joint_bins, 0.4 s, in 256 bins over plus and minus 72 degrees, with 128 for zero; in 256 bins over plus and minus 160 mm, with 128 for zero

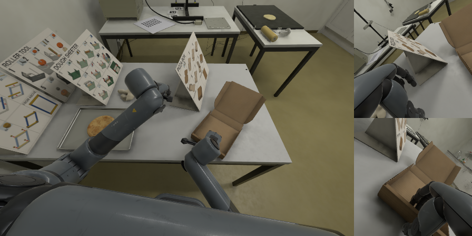R joints -12 10 -46 115 -38 -84 67, 413 -94 749, 4 -2 -100, 90 -43 4, 37, tips 17 20 124, 26 73 125, 6 73 124, -15 73 121. L joints 16 32 -29 129 16 -91 39, 514 132 902, 0 0 -100, -99 14 0, 33, tips 17 -13 124, 27 -80 125, 6 -44 75, -13 -41 66. Torso joints 618. Base. Camera 122 11 1362, 57 9 -82, 15 -99 0

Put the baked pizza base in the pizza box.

138 132 126 140 135 111 125 97 128 128 128 128 128 128 128 128 128 128 128 128 128 128 128 128 128 128 128 87 128 128 128 128 128 128 128 128 128 128 128 128 128 128 128 128
